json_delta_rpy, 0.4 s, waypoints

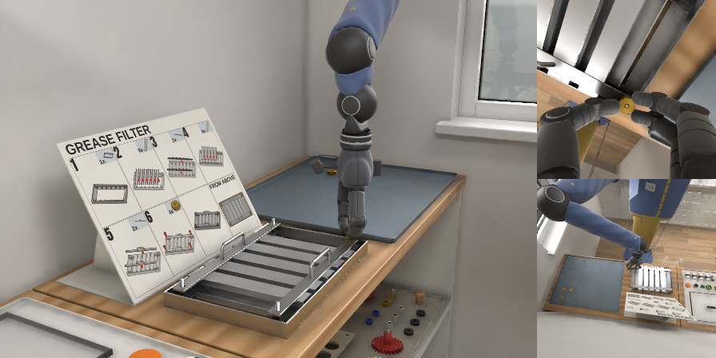R 549 -59 45, 0 0 -100, 53 -85 0, 15, tips 0 -20 158, 15 17 161, -15 18 161. Base. Camera 56 973 488, 54 -80 -28, -83 -56 -1

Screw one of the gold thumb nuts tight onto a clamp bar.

{"arm": {"position": {"x": 0.2, "y": 0.0, "z": -0.3}, "rotation": {"roll": 0.3, "pitch": -0.2, "yaw": -44.6}, "grip": 0.01, "thumb": {"thumb_x": 0.0, "thumb_y": 7.0, "thumb_z": -3.6}, "index": {"index_x": 0.0, "index_y": -7.0, "index_z": -3.6}, "middle": {"middle_x": 0.0, "middle_y": -6.9, "middle_z": -3.2}}}
